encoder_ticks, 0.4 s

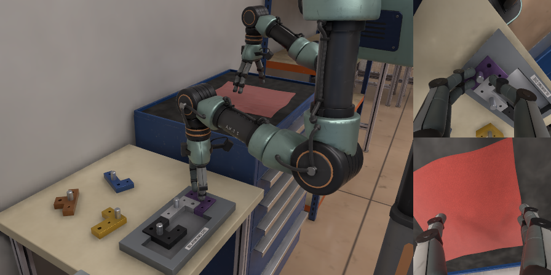R joints 27 0 87 0 -115 -90, 545 -238 1033, 0 0 -100, 0 100 0, 126, tips 0 -75 146, 12 74 147, -12 74 147. L joints -13 4 114 5 -103 -37, 332 250 911, -5 -1 -100, -78 62 3, 24, tips 0 21 145, 12 -20 146, -12 -20 147. Torso joints 885. Base. Camera -180 801 1416, 60 -67 -43, -74 -67 2
2359,2048,3043,2047,742,1024,126,0,-75,146,12,74,147,-12,74,147,1896,2092,3345,2100,874,1631,24,0,21,145,12,-20,146,-12,-20,147,885,0,0,2048

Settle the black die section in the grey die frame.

2358,2047,3044,2046,742,1024,126,0,-75,146,12,74,147,-12,74,147,1882,2164,3395,2169,852,1861,23,0,21,145,12,-20,146,-12,-20,146,886,0,0,2048
